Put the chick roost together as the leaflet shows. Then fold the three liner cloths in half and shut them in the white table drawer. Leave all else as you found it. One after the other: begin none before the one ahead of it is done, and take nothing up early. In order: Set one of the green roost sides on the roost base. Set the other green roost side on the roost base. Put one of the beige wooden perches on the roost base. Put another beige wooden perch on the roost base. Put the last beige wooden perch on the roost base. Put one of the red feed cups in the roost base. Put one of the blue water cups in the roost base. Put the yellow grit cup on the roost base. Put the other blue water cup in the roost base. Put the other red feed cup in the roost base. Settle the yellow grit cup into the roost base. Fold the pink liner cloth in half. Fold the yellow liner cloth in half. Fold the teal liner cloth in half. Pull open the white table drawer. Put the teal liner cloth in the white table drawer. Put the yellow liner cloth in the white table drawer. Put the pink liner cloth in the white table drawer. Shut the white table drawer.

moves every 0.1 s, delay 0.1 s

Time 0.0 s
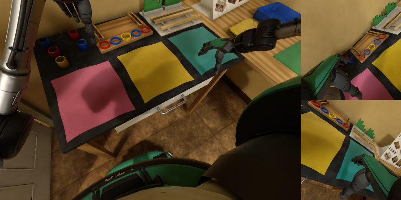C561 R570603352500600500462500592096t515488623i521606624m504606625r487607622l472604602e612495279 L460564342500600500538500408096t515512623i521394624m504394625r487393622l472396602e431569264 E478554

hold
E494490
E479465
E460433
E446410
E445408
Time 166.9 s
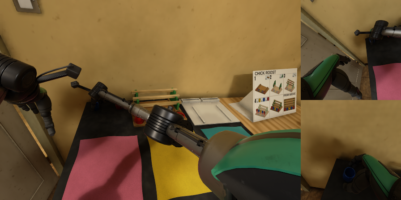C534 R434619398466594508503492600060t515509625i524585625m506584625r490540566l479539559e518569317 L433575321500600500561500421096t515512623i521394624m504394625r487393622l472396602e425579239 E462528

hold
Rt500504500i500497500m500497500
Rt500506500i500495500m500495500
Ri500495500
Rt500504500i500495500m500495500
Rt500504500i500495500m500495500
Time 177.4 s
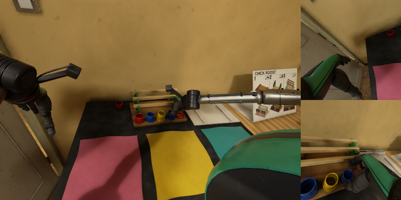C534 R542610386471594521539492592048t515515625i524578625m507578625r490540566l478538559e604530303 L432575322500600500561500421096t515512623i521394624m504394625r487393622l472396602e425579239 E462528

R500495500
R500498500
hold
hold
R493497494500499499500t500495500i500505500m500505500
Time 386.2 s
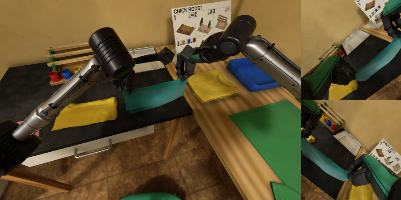C550 R532579341499600504459496591000t515542623i521555626m504554624r488548622l472551609e609562272 L485579326499600503519504402000t515463625i522450625m504448625r488453622l473451610e422576275 E497542

hold
hold
hold
hold
hold
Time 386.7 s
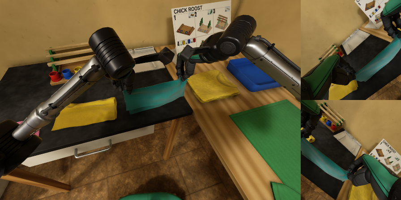C550 R532579341499600504459496591000t515542623i521555626m504554624r488548622l472551609e609562272 L485579326499600503519504402000t515463625i522450625m504448625r488453622l473451610e422576275 E497542

hold
hold
R501507497 L500507498500501500500
R501515497499500500500 L500515497
R498519504 L498519504
R495519515 L496518513
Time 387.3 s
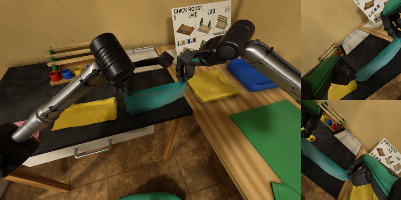C550 R532582340499600503459497591000t515542623i521555626m504554624r488548622l472551609e609563271 L485582326499600503518503402000t515463625i522450625m504448625r488453622l473451610e421577274 E497542

R493519520 L494519520
R493518521 L493519521
R494517519 L493518520500500499500
R494517518 L494517518
R495518518 L494517518
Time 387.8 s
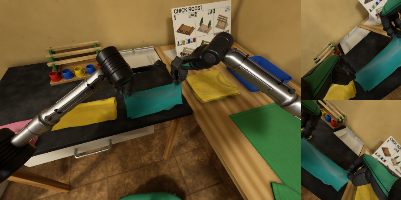C550 R529592349499600502459498591000t515542623i521555626m504554624r488548622l472551609e604567274 L483592334499600503518503402000t515463625i522450625m504448625r488453622l473451610e419579271 E497542

R494518518500500500500 L494517518500500500500
R494517518 L494517518
R494517518 L495517518
R495518518500500500500 L494518518500500500500
R495518518 L494518518
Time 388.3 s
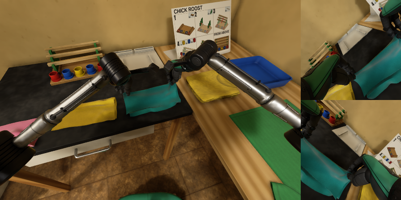C550 R526601358500600502459498591000t515542623i521555626m504554624r488548622l472551609e597570278 L480601344499600502518502402000t515463625i522450625m504448625r488453622l473451610e418580270 E497542

R495518519 L494518519
R495518518 L495517518500500499500
R495516515500500500500 L496515516e501498503
R496513513 L496514513
R496512511 L496513512
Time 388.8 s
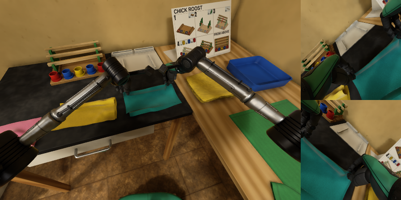C550 R524611368500600501458499591000t515542623i521555626m504554624r488548622l472551609e590572282 L477610353500600501518501402000t515463625i522450625m504448625r488453622l473451610e420580271 E497542

R496511510 L497512510
R498508506 L498508506
L499503502
hold
hold
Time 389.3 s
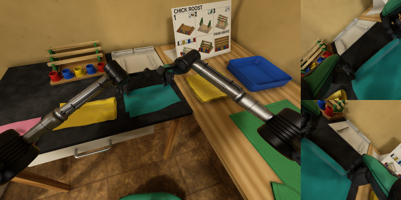C550 R522615372500600501458499591000t515542623i521555626m504554624r488548622l472551609e586573283 L476615357500600501518501402000t515463625i522450625m504448625r488453622l473451610e421580271 E497542

hold
Rt503523489r500501500 Lt504467485m500509496l499500500
R500499501t502511495i500493497m500502500r499509501l498507502 L500499500500500501500t502480491i499504498m500499498r499492501l498493501
Rt500488501i501513500m500512501r499524502l498520502 L500499499t500507499i500483502m500487500r499478502l497477502
R500498500501501500500t500471502i500523500m500523501r499531500l500529501 Lt500525500i500473501m501474501r499471501l499469500
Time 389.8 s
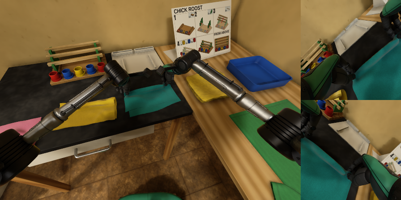C550 R522615372500600501458499591000t515542622i521556626m504555624r487554622l471555610e586573283 L475615357499600502518502402000t515460624i522447626m504448624r487449622l471447610e421580271 E497542

R500499499503501501500t499466502i500522500m500521501r501522499l501522499 L501499499502500501500t500532501i499471499m501471501r500472499
R500498499506500502500t500479501i500517500m500514500r501510499 L501498499505500502500t500522500i499482498m500481500r501485498
R501498499507500502500m500509500r501505499l502507498e510502493 L502498498507500502500i500492498r501492498l502493499
R501497499507500502500t500499500 L502498498507500502500t500502500
R502499497 L503499497i500499500
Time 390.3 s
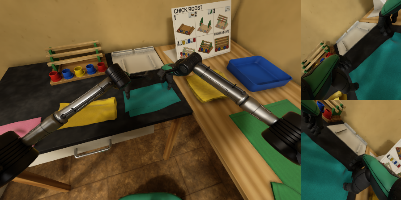C550 R522614372497600510459490591056t515510624i521582626m504581625r488582622l472583610e588574281 L476614357497600509518509402057t515490624i521418625m504417625r487417621l472416610e420581270 E497542

R503500496r500501500 L503500496
R502500497 L503500497
hold
hold
hold
R501495485500500501500 L505496487501500500500
